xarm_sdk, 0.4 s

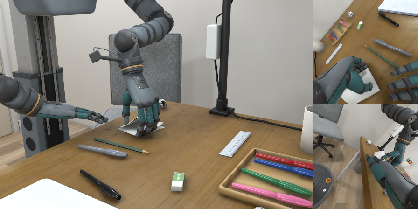R 221 -161 734, 8 21 -97, 34 91 23, 28, tips 55 104 74, 27 144 97, 4 150 106, -18 144 97, -40 123 85. L 346 -53 765, -27 3 -96, -92 27 27, 48, tips 15 -20 125, 20 -83 126, 5 -84 126, -12 -85 122, -28 -87 110. Camera 869 -703 1085, -54 79 -30, 83 56 -2
right.set_servo_cartesian([220.5, -160.5, 733.5, 166.9, 0.2, 159.5])
right.set_gripper_position(249)
right.move_thumb(55.3, 103.8, 74.1)
right.move_index(26.8, 143.9, 96.6)
right.move_middle(4.1, 150.0, 106.3)
right.move_ring(-17.6, 144.4, 97.4)
right.move_little(-39.6, 122.5, 84.7)
left.set_servo_cartesian([346.3, -52.8, 764.7, 164.3, -2.4, -105.5])
left.set_gripper_position(426)
left.move_thumb(15.1, -20.4, 125.0)
left.move_index(20.4, -83.4, 125.6)
left.move_middle(4.6, -83.5, 125.7)
left.move_ring(-12.3, -84.9, 121.7)
left.move_little(-27.9, -86.8, 109.5)

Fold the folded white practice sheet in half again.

right.set_servo_cartesian([220.5, -160.4, 733.6, 166.9, 0.2, 159.5])
right.set_gripper_position(250)
right.move_thumb(56.0, 104.3, 74.2)
right.move_index(26.7, 143.0, 96.6)
right.move_middle(4.1, 153.1, 102.2)
right.move_ring(-17.6, 145.0, 97.2)
left.set_servo_cartesian([342.9, -52.3, 758.4, 171.0, -2.3, -105.3])
left.set_gripper_position(428)
left.move_thumb(15.2, -20.7, 125.1)
left.move_middle(5.2, -84.3, 125.8)
left.move_ring(-12.2, -84.5, 121.7)
